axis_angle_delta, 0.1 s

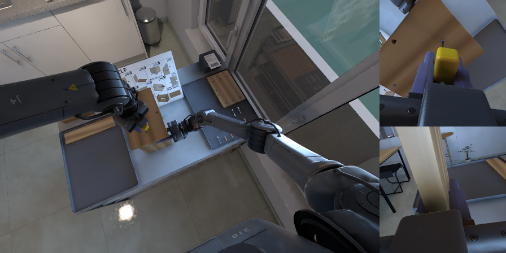R 461 44 195, 2 100 0, 100 -2 -1, 20. L 462 62 403, 0 0 -100, -55 83 0, 26. Base. Camera 209 -21 963, 30 -13 -94, -40 -92 0

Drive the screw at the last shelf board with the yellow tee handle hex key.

right position: -0.1 -0.1 0.1; rotation: -0.14 0.05 0.99 1.3; gripper: 0.0
left position: -0.1 0.0 -0.6; rotation: -0.04 0.02 -1.00 10.5; gripper: 0.0
base: 0.0 0.0 0.0
